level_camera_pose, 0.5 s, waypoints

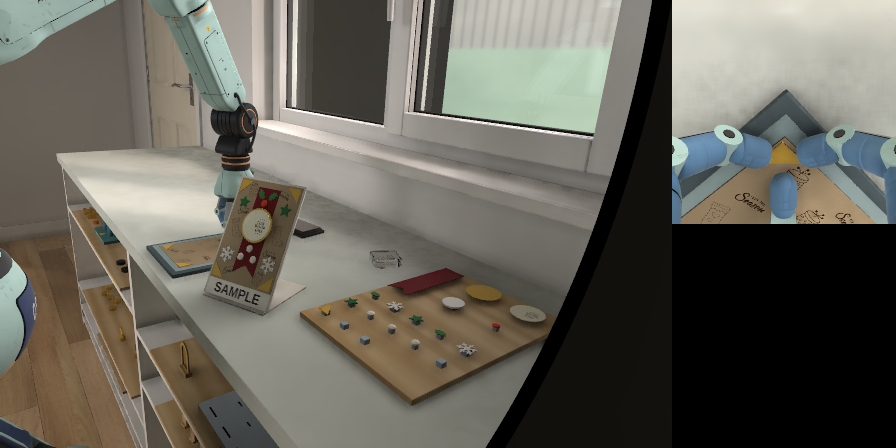R -204 362 1010, 0 100 0, 80 0 -60, 19, tips 0 -17 132, 15 9 133, -15 8 132. Base. Camera 373, 1 31 95, 100 -4 0
R449591503500600500580500440019t500500500i500500500m500500500 B500500500

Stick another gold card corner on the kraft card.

R449590502500600500580500440010t500505501i495497500m504498501
